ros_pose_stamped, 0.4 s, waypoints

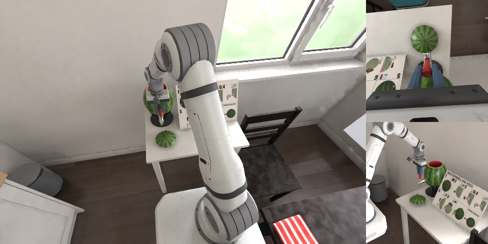R 596 161 247, 1 1 -100, -1 100 0, 21. Base. Head -10 50. Camera 0 137 837, 63 -11 -77, -17 -98 0
pose: {position: {x: 0.5963, y: 0.1606, z: 0.2471}, orientation: {x: -0.004, y: 1.000, z: 0.002, w: 0.007}}
gripper: {position: 0.0215}
base: {forward: 0.0000, left: 0.0000, turn_left: 0.000}
head: {pan: -0.174, tilt: 0.871}

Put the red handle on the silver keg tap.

pose: {position: {x: 0.5963, y: 0.1606, z: 0.2431}, orientation: {x: -0.004, y: 1.000, z: 0.003, w: 0.008}}
gripper: {position: 0.0000}
